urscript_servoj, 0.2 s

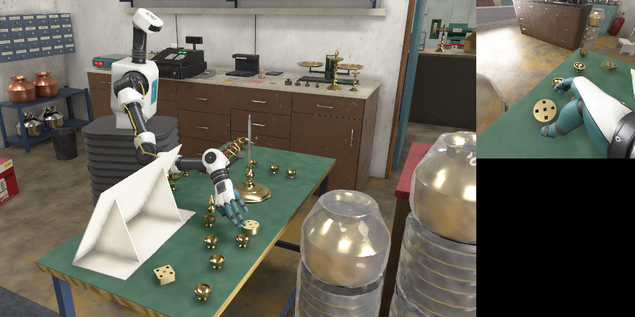R joints 34 38 67 -2 -63 98, 577 -636 54, 54 -4 -84, -7 -100 0, 84, tips 15 -3 124, 24 96 125, 6 96 125, -10 40 66, -22 39 60. Torso joints 225. Base. Camera 685 -1834 740, -10 92 -37, 99 10 -1
servoj([0.5972, 0.6556, 1.1659, -0.0333, -1.1014, 1.7084])
rq_move(32)
set_thumb([0.015, -0.003, 0.124])
set_index([0.024, 0.096, 0.125])
set_middle([0.006, 0.096, 0.125])
set_ring([-0.010, 0.040, 0.066])
set_little([-0.022, 0.039, 0.060])
set_torso([0.225])
set_base([0.000, 0.000, 0.0000])

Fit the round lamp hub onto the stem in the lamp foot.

servoj([0.6296, 0.6284, 1.0952, -0.0640, -1.0568, 1.7036])
set_little([-0.021, 0.039, 0.059])
set_base([0.000, 0.000, -0.0001])
